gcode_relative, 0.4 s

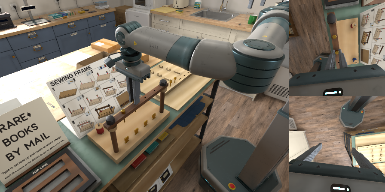R 438 -278 431, 0 0 -100, 0 100 0, 128. L 224 770 239, 0 -1 -100, 96 29 0, 14. Base. Camera -259 1015 679, 67 -41 -62, -53 -85 -2

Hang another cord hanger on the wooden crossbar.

T2 G91 G1 X-0.2 Y-0.7 Z-6.5 A0.3 B-0.2 C0.0 S32.1
